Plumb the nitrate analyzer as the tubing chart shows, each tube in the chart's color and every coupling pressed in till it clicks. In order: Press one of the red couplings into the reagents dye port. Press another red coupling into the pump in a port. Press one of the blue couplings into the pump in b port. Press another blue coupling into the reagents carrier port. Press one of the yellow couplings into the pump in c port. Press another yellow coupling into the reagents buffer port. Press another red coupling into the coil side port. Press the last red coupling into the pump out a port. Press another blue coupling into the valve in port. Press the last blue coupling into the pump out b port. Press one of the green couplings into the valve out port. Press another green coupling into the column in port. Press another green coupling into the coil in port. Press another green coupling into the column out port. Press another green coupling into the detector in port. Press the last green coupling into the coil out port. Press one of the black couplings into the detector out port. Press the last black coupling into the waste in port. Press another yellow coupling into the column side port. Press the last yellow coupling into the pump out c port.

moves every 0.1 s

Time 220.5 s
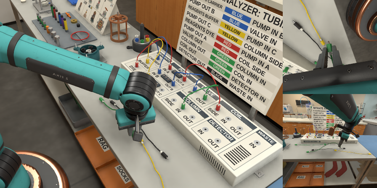C541 R496670399492596527404500472013

R526494457513511504500
R524492461514512503500
R523492469515512502500
R525491482515512501500
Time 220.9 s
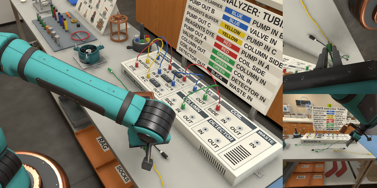C541 R505667385494589545401500487013

R529490495515513500500
R538489509515513500500
R545489519514513499500
R550489527513512499500
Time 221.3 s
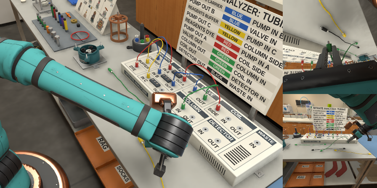C541 R520664389502579561400501503013

R549491532512511499500
R548491532512510499500
R548492530511510498500
R549494529510509498500
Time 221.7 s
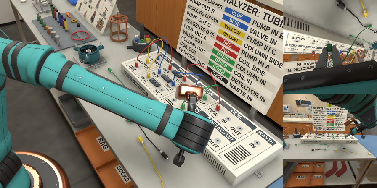C541 R538662399511570570401500516013

R550495529510509498500
R551498530509508498500
R550500530508508497500
R549501532507507497500
